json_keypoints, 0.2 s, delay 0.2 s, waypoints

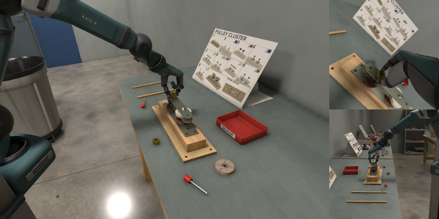R 411 -458 129, 0 0 -100, 59 -81 0, 10, tips 13 29 125, 17 64 126, 7 45 70. Base. Camera -323 -593 505, 84 20 -51, 19 -98 -7
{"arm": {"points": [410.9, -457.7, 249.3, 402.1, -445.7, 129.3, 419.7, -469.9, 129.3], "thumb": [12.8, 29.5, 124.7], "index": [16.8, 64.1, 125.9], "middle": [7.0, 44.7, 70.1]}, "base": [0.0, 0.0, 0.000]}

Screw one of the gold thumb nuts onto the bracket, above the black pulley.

{"arm": {"points": [410.8, -457.6, 249.4, 399.7, -442.8, 129.3, 421.8, -472.8, 129.4], "thumb": [14.0, 24.3, 123.8], "index": [16.8, 68.6, 125.0], "middle": [6.9, 44.7, 69.4]}, "base": [0.2, 0.0, 0.001]}
